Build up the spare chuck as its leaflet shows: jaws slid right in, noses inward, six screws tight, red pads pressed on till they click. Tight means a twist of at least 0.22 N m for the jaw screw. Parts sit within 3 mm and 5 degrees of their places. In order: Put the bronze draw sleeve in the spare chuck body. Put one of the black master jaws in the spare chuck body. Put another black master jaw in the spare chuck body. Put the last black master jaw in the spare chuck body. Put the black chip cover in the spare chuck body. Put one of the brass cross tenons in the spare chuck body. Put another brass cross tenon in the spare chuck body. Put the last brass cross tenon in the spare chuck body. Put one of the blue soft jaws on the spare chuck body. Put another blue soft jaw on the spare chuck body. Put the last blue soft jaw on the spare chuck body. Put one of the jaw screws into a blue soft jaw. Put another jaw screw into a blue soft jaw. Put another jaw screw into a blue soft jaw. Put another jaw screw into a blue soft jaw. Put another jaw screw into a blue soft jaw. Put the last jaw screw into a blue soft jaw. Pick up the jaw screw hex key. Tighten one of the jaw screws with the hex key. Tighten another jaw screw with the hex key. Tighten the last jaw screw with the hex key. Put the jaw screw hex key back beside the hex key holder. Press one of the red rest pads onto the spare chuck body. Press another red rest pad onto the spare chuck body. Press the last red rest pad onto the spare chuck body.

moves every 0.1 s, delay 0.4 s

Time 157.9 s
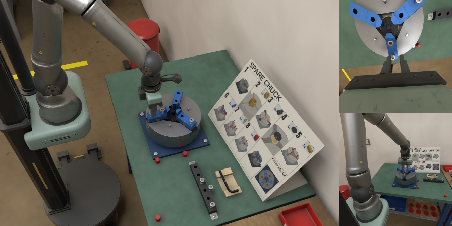C551 R491744451500600500523500403022e421634475

R536518456499524500500
R537518456499524499500
R537518456500524499500
R536518456500524499503
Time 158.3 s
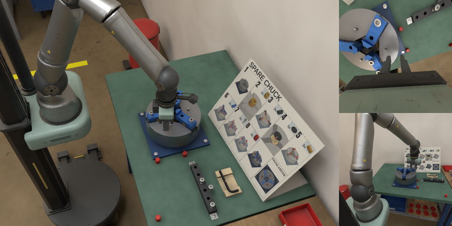C551 R505750434500600500491500400025e442642476

R535518458500523499500
R532517462500521499500
R526520470499517499500e528535484
R518523479499512500500
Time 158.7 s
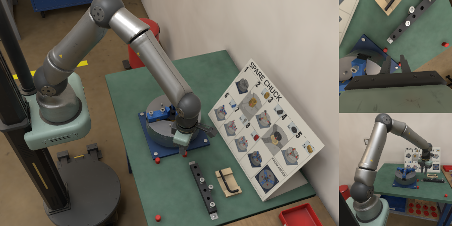C551 R521758415500600500456500410027e463657469

R510520490500506500500
R503514496500502499500
R500508499
hold
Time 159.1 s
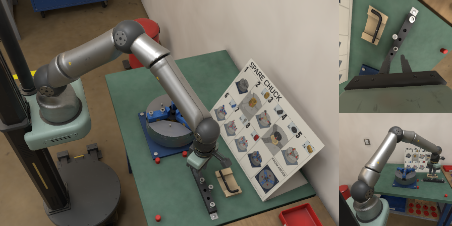C551 R532767401499600500434500425028e475672461

hold
hold
hold
hold
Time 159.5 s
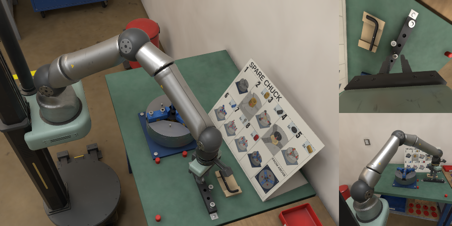C551 R533771400500600500433500426028e477674460

hold
R500505501
R501510501
R501511500
R500509500
R500506500
